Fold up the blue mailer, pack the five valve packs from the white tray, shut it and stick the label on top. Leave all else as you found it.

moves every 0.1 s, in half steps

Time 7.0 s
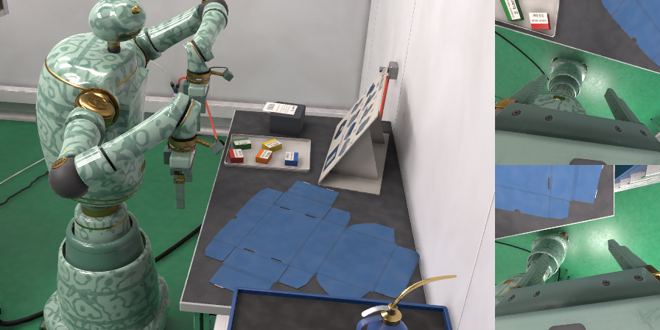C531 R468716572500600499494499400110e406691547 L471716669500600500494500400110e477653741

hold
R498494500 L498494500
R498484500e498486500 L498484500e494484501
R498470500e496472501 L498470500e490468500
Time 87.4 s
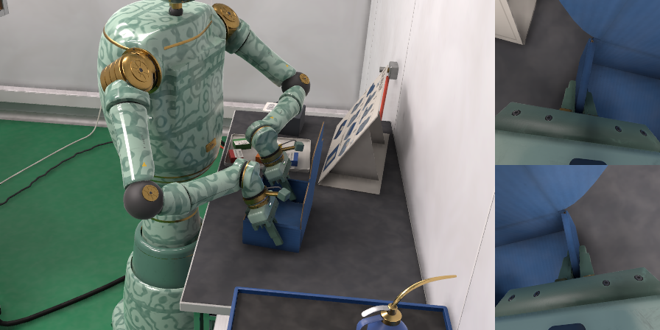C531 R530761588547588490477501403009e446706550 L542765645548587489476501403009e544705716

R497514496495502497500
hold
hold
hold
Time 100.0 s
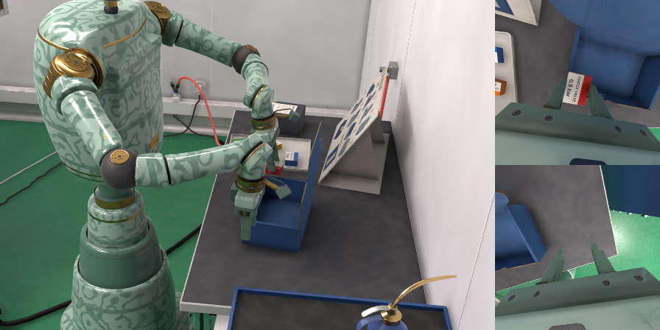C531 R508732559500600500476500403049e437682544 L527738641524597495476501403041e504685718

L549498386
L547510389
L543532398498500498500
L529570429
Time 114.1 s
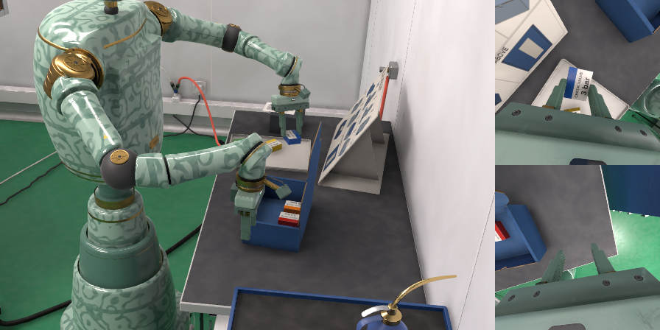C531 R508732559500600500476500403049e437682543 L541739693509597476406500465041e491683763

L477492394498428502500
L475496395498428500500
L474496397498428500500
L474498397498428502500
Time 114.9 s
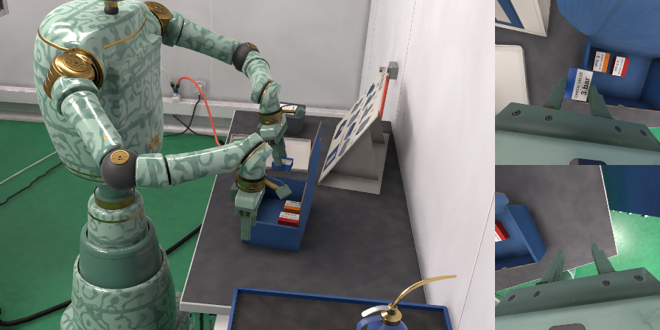C531 R508732559500600500476500403049e437682543 L531738648525597494473501404041e504685723

L467496376498492500500
L465498374
L465500374
L468510378
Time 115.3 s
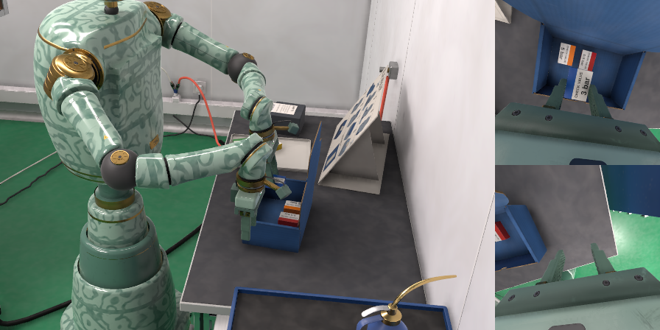C531 R508733559500600500476500403049e437682543 L524738622525597495477501403041e500684696

L470528388
L479568423
L488602460498500500500
L497602486
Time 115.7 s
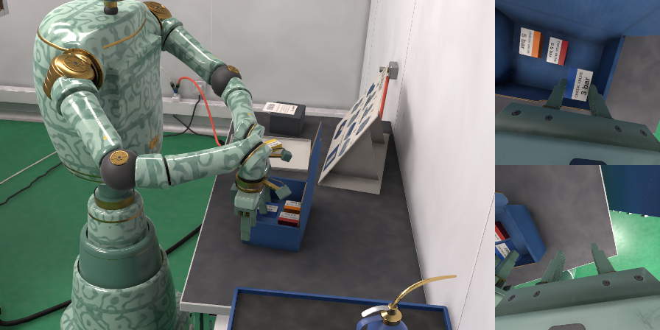C531 R508733558500600500476500403049e437682543 L520751605525597495477501403041e488687677

L500580498
L500556502
L500538502498500500511
L501520504
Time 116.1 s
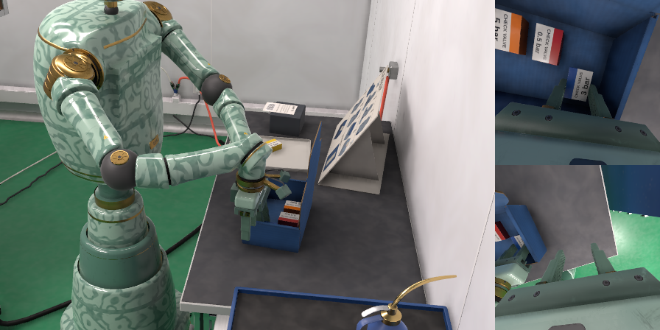C531 R508732559500600500476500403049e437682543 L520764604525597495477501403052e482691673

hold
L500500502
hold
hold
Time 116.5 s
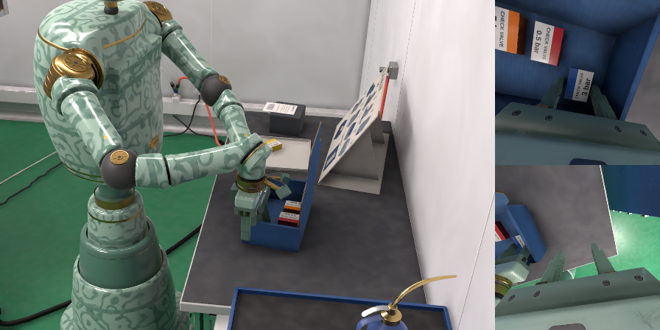C531 R508733559500600500476500403049e437682543 L520765604525597494477500403052e482692673

L498444502e528480519
L498390509e553466541
L496376540e569468570
L490402575
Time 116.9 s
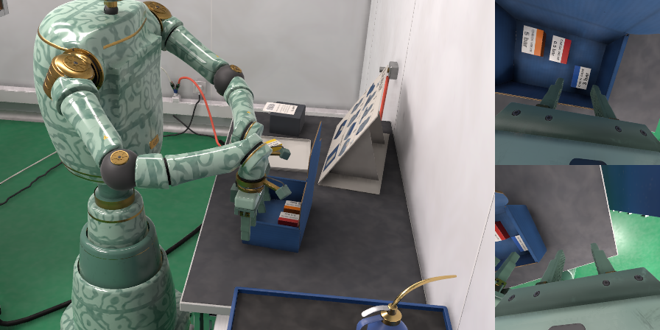C531 R508733559500600500476500403049e437682543 L519748607525597494477500403052e491687681

L489440608502500500500
L485478629502500500504
L481500640
L481504640502500502503
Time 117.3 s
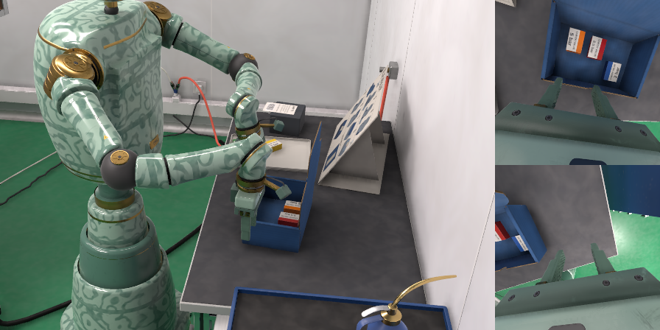C531 R508733559500600500476500403049e437682543 L516740635526596493477499403059e502688708

L480506638502494502500
L481506640502488502503
L481506640502480502500
L481506640502474502500
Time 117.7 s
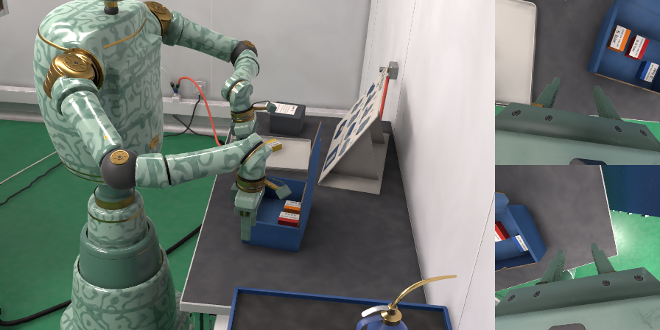C531 R508733559500600500476500403049e437682543 L512741660526596495484499401062e501687735

L481506642502472502500
L481506642502472502500
L481504640502472502500
L479504641502472502500
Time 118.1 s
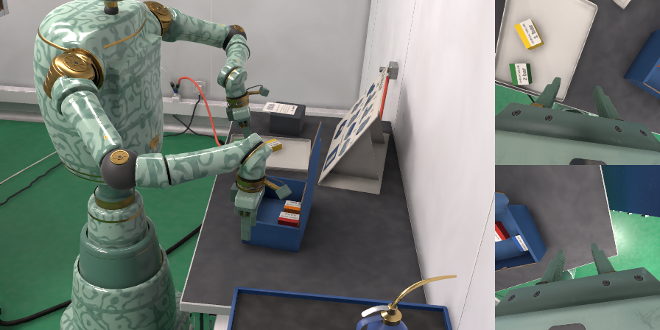C531 R508732559500600500476500403049e437682543 L508742693526596501506500400062e492683761

L481506640502472502500
L480512638502472502500
L482534624500474502500
L486552605500480500500
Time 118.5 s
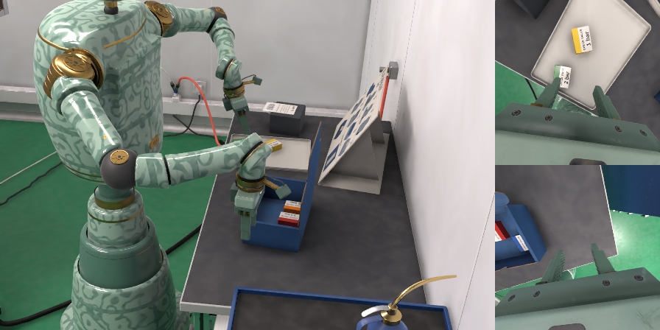C531 R508732559500600500476500403049e437682543 L504746717525597506524500403062e475674783

L492538563502488500500
L496514523
hold
hold
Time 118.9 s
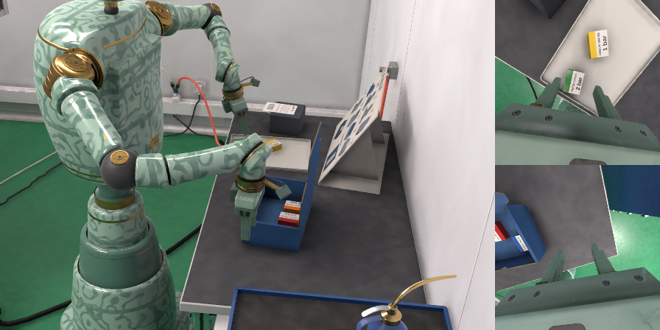C531 R508733559500600500476500403049e437682543 L503751726525597508529501404062e470672786

hold
hold
L497524505498502500500
L495546507
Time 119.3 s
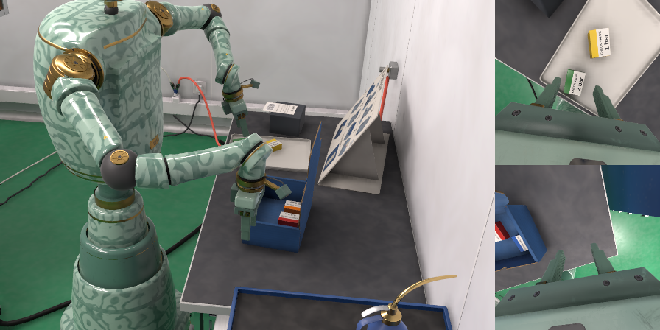C531 R508732559500600500476500403049e437682543 L503754726524597507528500404062e470673786

L497554507
L498548502
L498538498
L500524498
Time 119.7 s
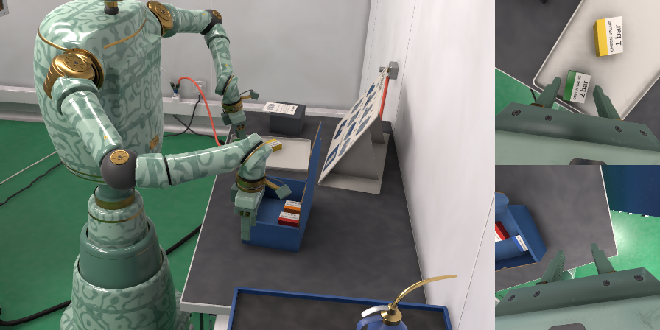C531 R508732559500600500476500403049e437682543 L502763727524597507528500404062e471677785

L500512500
hold
hold
L500498500500500500460
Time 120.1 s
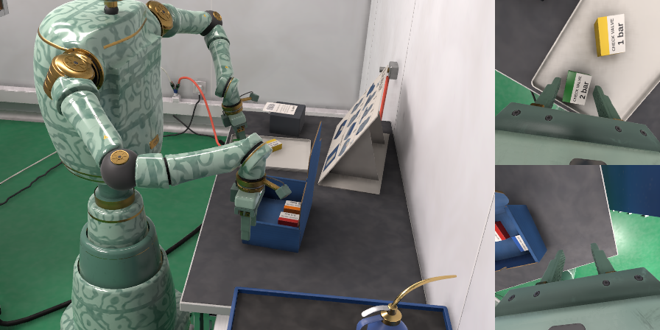C531 R508732559500600500476500403049e437682543 L502764727524597507528500404062e471678785

L500498500500500500460
L500498500500500498460
L500500500500500498490
L498500500500500500490
L498500500500500500490
